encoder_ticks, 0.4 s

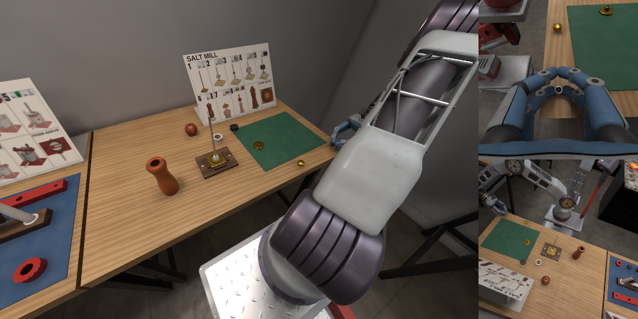R joints 70 55 78 16 99 -75, 528 -425 30, 0 82 -57, 100 0 0, 0, tips 18 -7 146, 18 6 146, -18 13 147, -18 -12 147. Torso joints 355. Camera 299 153 483, 57 -31 -76, -48 -88 0
2846,2675,2941,2235,3178,1190,0,18,-7,146,18,6,146,-18,13,147,-18,-12,147,355

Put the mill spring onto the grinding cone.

2846,2663,2940,2236,3191,1194,0,18,-5,145,18,1,144,-18,5,144,-18,-3,144,355
